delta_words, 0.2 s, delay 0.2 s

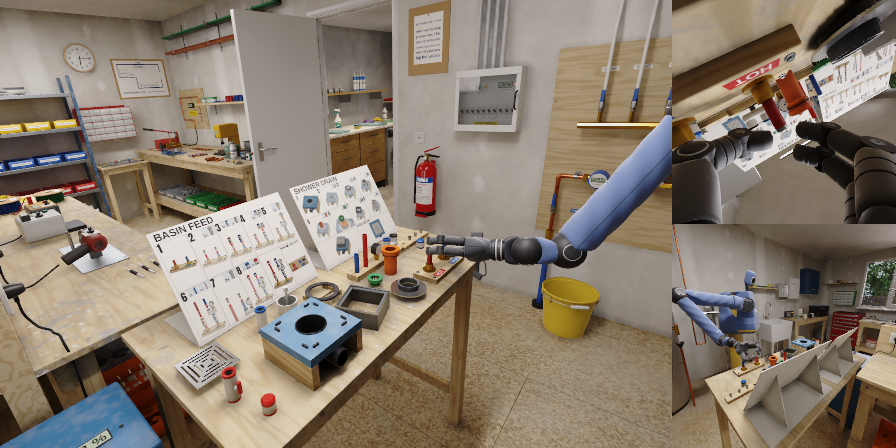R 255 471 991, -87 13 48, -47 -52 -71, 24, tips 0 -24 159, 15 23 160, -15 22 160. Base. Camera 560, -2 35 94, 100 7 0

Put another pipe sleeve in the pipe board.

R up 16 away 5 tipright 3 close 1t500500499i500500500m500500500
